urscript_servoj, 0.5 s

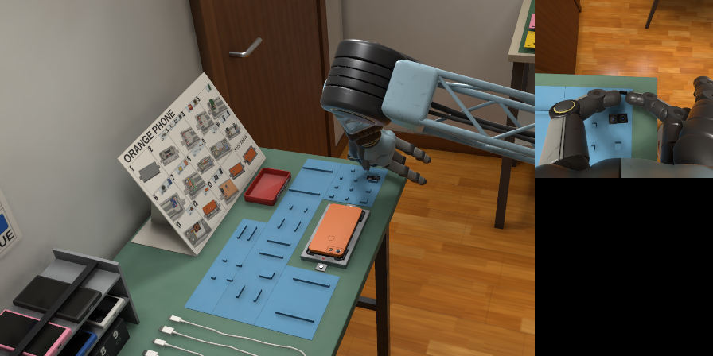R joints -5 73 -50 97 50 19 123, 645 -489 25, -3 -55 -84, -100 5 0, 5, tips 0 -16 158, 30 115 164, 0 13 160, -30 116 164. Torso joints 605. Camera 310 883 1034, 36 -73 -59, -93 -36 -12
servoj([-0.0865, 1.2682, -0.8715, 1.6938, 0.8730, 0.3238, 2.1541])
rq_move(246)
set_thumb([0.000, -0.016, 0.158])
set_index([0.030, 0.115, 0.164])
set_middle([0.000, 0.013, 0.160])
set_ring([-0.030, 0.116, 0.164])
set_torso([0.605])

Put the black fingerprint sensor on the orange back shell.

servoj([-0.3151, 1.5501, -1.0798, 1.7101, 0.9041, 0.2684, 2.4130])
rq_move(250)
set_thumb([0.000, -0.016, 0.157])
set_index([0.030, 0.116, 0.164])
set_middle([0.000, 0.011, 0.160])
